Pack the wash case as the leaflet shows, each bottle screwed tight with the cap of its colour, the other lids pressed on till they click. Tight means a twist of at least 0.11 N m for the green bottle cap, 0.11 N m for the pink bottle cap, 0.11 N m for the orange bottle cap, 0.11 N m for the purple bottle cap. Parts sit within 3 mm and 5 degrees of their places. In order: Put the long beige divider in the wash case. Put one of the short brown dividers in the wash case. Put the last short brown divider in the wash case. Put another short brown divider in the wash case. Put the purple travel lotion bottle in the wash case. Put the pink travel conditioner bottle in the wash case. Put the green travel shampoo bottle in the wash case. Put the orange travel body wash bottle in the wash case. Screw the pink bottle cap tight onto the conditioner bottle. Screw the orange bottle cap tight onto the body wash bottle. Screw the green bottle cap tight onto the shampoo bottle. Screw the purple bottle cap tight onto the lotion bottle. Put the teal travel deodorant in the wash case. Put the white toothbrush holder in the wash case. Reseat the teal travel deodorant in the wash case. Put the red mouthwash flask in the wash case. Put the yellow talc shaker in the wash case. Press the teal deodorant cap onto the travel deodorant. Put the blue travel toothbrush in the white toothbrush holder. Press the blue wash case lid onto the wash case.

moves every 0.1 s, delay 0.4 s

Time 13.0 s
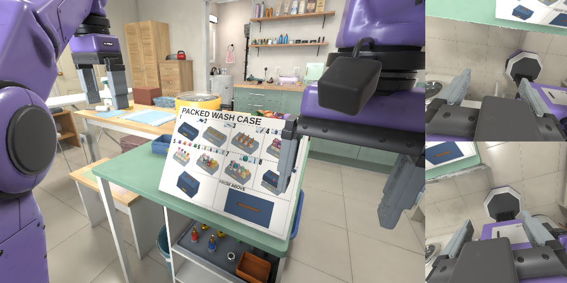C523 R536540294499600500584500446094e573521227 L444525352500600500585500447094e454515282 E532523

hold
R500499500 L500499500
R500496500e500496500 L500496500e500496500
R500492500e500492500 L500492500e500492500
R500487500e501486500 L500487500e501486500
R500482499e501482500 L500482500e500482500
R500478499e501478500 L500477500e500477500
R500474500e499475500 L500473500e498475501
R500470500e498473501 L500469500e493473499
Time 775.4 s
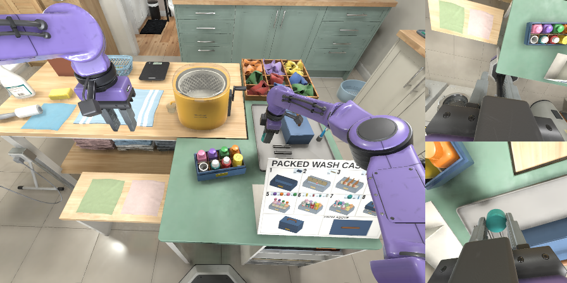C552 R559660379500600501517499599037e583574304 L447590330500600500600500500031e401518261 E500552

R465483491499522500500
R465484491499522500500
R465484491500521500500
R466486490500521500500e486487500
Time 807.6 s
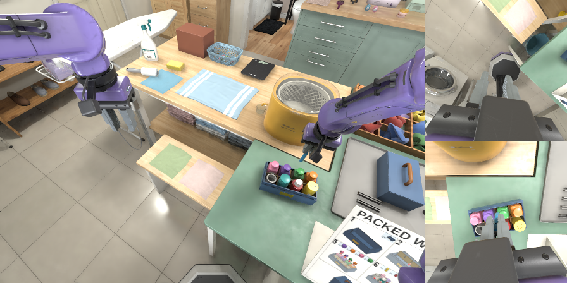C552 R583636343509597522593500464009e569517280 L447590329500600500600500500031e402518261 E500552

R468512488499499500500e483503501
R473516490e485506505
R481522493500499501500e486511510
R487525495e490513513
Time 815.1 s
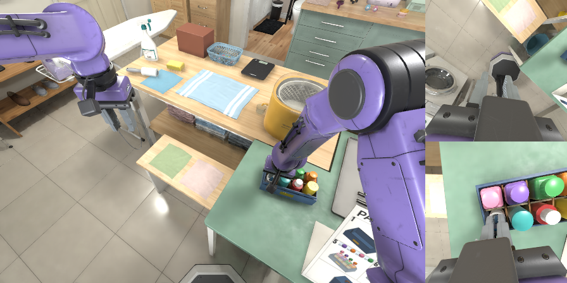C552 R560666336508597522594500466009e551534294 L447590329500600500600500500031e402518261 E500552

hold
hold
hold
hold
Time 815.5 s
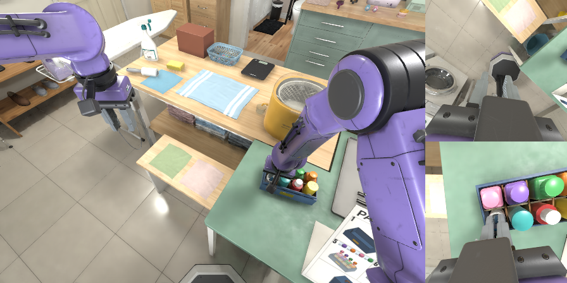C552 R560666336508597523594500466020e551534294 L447590329500600500600500500031e402518261 E500552

hold
R500496500
R500493500
R500488500
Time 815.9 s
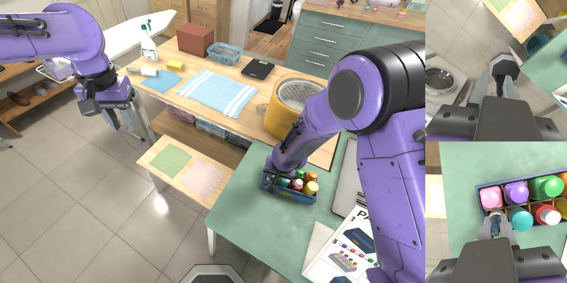C552 R560666336508597523594500466018e551534294 L447590329500600500600500500031e402518261 E500552

R500485499
R500481500
R500479500
R500477501
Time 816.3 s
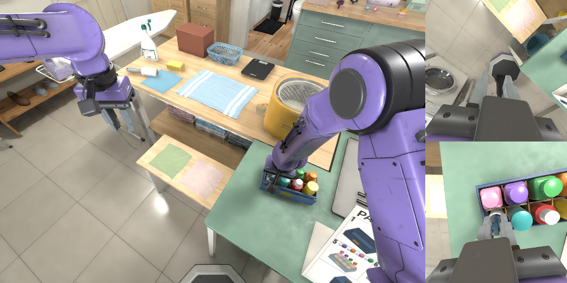C552 R560665336508597523594500466018e551533293 L447590329500600500600500500031e402518261 E500552

R499478500
R499479499
R499480499
R500483499
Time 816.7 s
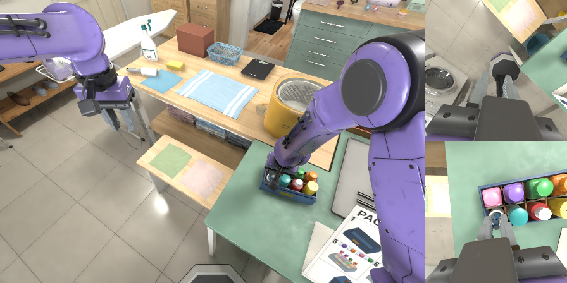C552 R560659336508597523594500466018e551529290 L447590329500600500600500500031e402518261 E500552

R500487500
hold
hold
hold
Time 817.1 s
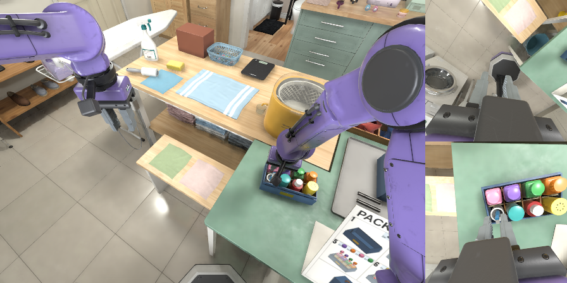C552 R560651336508597523594500466018e552523286 L447590329500600500600500500031e402518261 E500552

R508499502500500500522
R517497503
R529494505500501500500
R537492507499502500500
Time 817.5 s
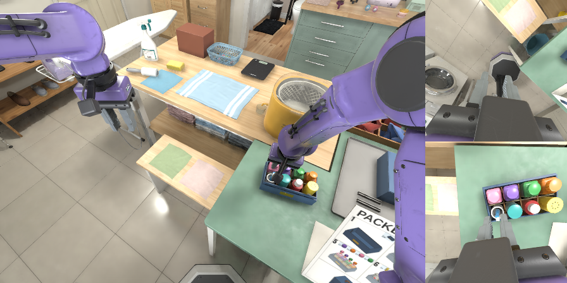C552 R560648335508597523594500466018e552521283 L447590329500600500600500500031e402518261 E500552

R546490508
R552489509500502500500
R555488510500502499500
R556488511500502499500
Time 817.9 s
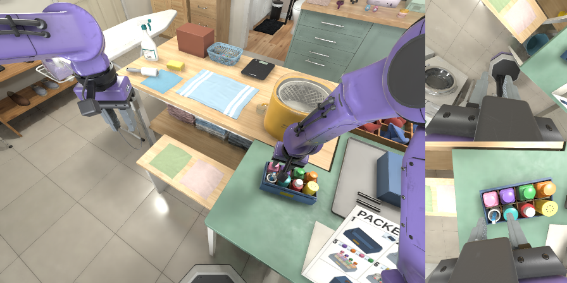C552 R564647336508597523594500466040e556521284 L447590329500600500600500500031e402518261 E500552

R556489510500502499500
R557492508500503500500
R557496504
R557499500500502500500
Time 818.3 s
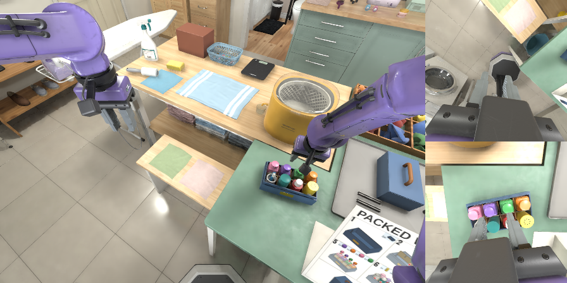C552 R581644339509597522593500464040e568520283 L447590329500600500600500500031e402518261 E500552

R557501497500502499500
R558502495500503499500
R557503495
R557504495500502500500
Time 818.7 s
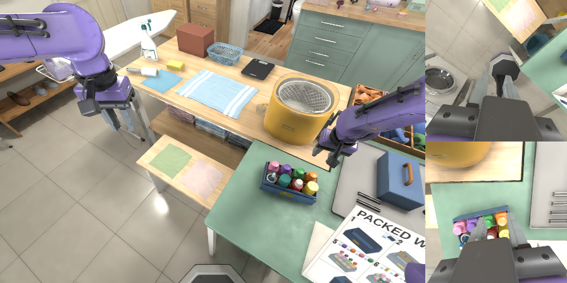C552 R601641343509597522592500461040e581521281 L447590329500600500600500500031e402518261 E500552

R557505496500502500500
R557505495
R557505495500502499500
R557504494500503499500
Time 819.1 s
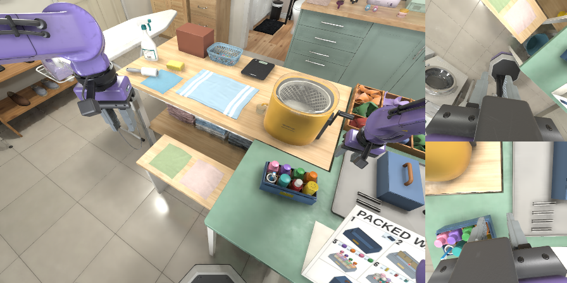C552 R620641341510597521591500459040e594525279 L447590329500600500600500500031e402518261 E500552

R558503494
R558502494501503500500
R558503494
R557505495501502500500
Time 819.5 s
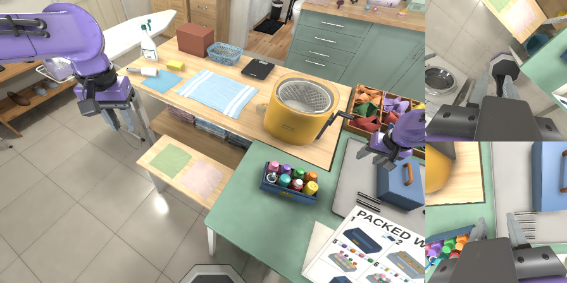C552 R640643340510597521590500457040e605531276 L447590329500600500600500500031e401518261 E500552

R556508497500502499500
R554511499500502499500
R549515500
R543518501
